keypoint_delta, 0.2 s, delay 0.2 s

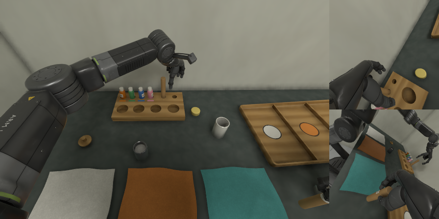R 417 416 88, 0 100 0, -93 0 36, 16, tips 15 30 124, 24 59 125, 6 61 125, -10 42 56, -22 41 51. L 48 406 546, -1 100 0, -48 -1 -88, 79, tips 15 0 124, 24 -94 125, 6 -94 125, -10 -40 66, -21 -39 60. Base. Head 3 46. Camera 592, 0 74 67, 100 0 0

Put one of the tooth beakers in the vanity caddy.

R500486500486501505514501495t502518494i498491497m500491496r500500500l500500500 L562502443487500506518498497t500500500i500500500m500500500r500500500l500500500 B500500500
